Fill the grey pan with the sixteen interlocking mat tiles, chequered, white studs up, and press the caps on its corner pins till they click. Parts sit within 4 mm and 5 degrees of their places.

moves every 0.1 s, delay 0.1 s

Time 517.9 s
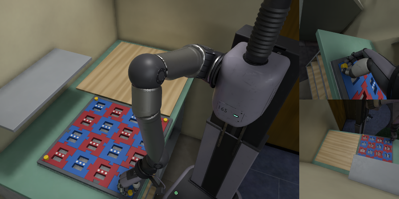C544 R482697339500600499401500487012t513526604i520551605m505550605r492535549e494583358

R498498499t500506499
R498496499t500502500m500499500
R498491499t500499500i500501500m500501500
R498487499t500498500i500503500m500503501
R498481500501500499500t500493500i500507501m500509501r500499501
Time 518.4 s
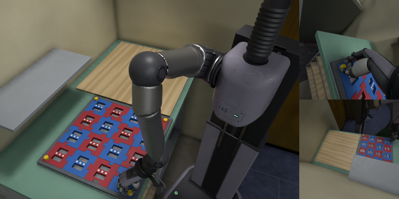C544 R481696339499600499401499487012t513526605i520551605m505549605r492535549e494582359

R498476499t500486500i500515501m500516501r500499504
R499473498t500480500i500521500m500519500r500499505
R501472497500499500500t500475500i500525500m500522500r500499505
R503467494500498500500t500478498i500522498m500525499
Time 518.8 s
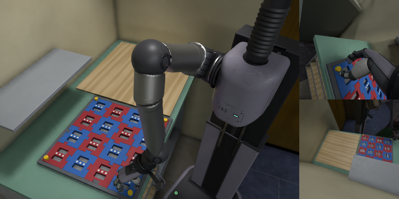C544 R481687338500600500401500487048t512508605i520571606m505568606r492534553e497572363

R507462490500496500500t500486498i500514498
R513462481500493500500r500500501
R521467472500490500500
R530479465500486499500
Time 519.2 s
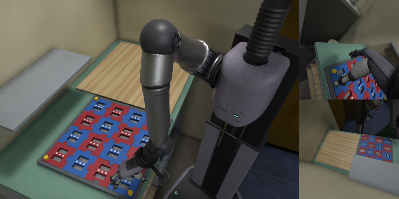C544 R484675335500600500402499482081t512490603i520589604m505590605r492534555e504562366

R535491460500484499500
R538499460500483499500
R537502462500484500500
R534502470500487500500
